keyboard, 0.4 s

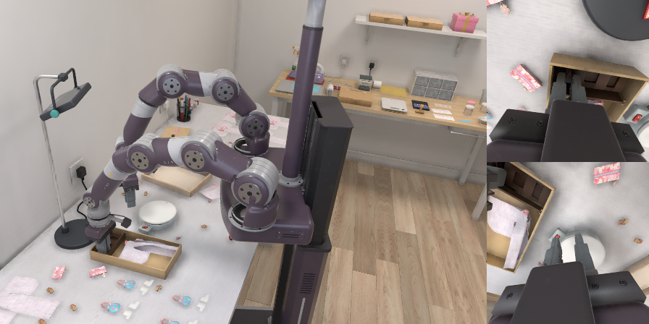R -343 863 1140, 0 100 0, -45 0 89, 24. L -398 956 985, 0 100 0, 27 0 96, 11. Base. Camera 986, 4 51 86, 100 -7 0

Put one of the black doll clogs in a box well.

L> a1 f3 x4
